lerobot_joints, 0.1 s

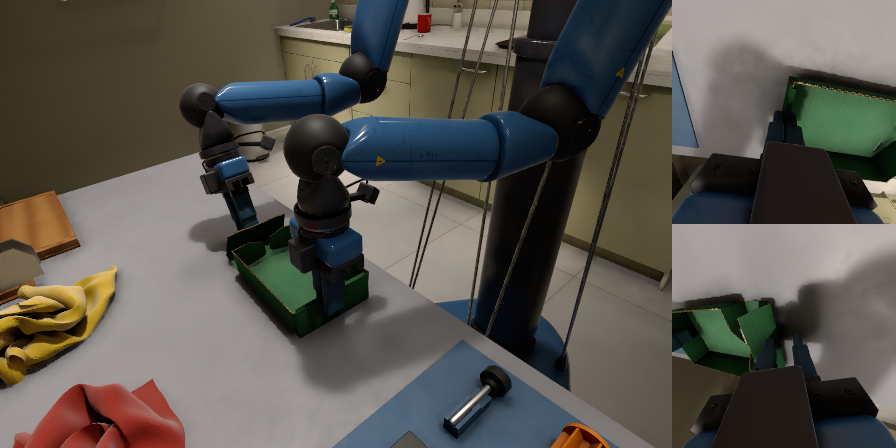R joints 8 12 85 24 -101 -6, 503 -187 834, -1 41 -91, 3 -91 -41, 26. L joints -19 14 86 0 -100 21, 499 70 834, 1 0 -100, 3 -100 0, 7. Torso joints 715. Base. Camera 721 436 1229, -47 -71 -53, -81 58 -6
{"right_j1.pos": 8.3, "right_j2.pos": 12.2, "right_j3.pos": 85.1, "right_j4.pos": 24.3, "right_j5.pos": -101.0, "right_j6.pos": -6.1, "right_grip.pos": 27, "left_j1.pos": -19.2, "left_j2.pos": 14.0, "left_j3.pos": 86.3, "left_j4.pos": -0.3, "left_j5.pos": -99.7, "left_j6.pos": 20.6, "left_grip.pos": 7, "t1.pos": 715.3, "forward.pos": 0.0, "left.pos": 0.0, "turn_left.pos": 0.0}

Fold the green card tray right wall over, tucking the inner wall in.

{"right_j1.pos": 11.0, "right_j2.pos": 13.2, "right_j3.pos": 80.1, "right_j4.pos": 33.0, "right_j5.pos": -99.8, "right_j6.pos": -8.9, "right_grip.pos": 28, "left_j1.pos": -19.2, "left_j2.pos": 13.8, "left_j3.pos": 84.1, "left_j4.pos": 0.1, "left_j5.pos": -98.0, "left_j6.pos": 20.5, "left_grip.pos": 5, "t1.pos": 714.3, "forward.pos": 0.0, "left.pos": -0.1, "turn_left.pos": 0.0}
